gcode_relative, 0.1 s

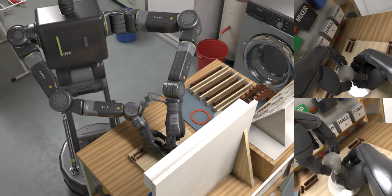R 533 294 917, 38 80 -45, 90 -43 0, 12, tips 16 29 124, 16 66 125, 7 45 63, -10 43 56, -22 42 50. L 539 300 963, 0 0 -100, -97 26 0, 38, tips 15 -19 124, 24 -71 125, 7 -72 125, -10 -42 56, -22 -42 51. Base. Camera 1331 5 2107, -67 17 -72, 27 96 -2

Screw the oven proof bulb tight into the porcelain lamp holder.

T1 G91 G1 X0.0 Y0.0 Z0.0 A0.0 B0.0 C0.0 S0.0
T2 G91 G1 X0.0 Y0.0 Z0.0 A-0.1 B-0.1 C-6.6 S23.2
